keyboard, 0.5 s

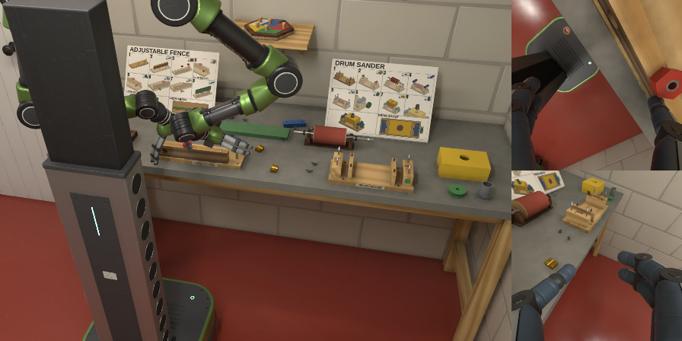R -42 912 1378, 89 45 4, 19 -30 -94, 50, tips 0 -34 145, 12 33 147, -12 33 147. L -313 1015 1494, 0 100 0, 79 0 61, 126, tips 0 73 146, 12 -74 146, -12 -74 146. Base. Camera 1102, 0 59 81, 100 1 0

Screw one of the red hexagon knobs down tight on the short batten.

R> s1 L> a27 w20 thumb 0 4 -2
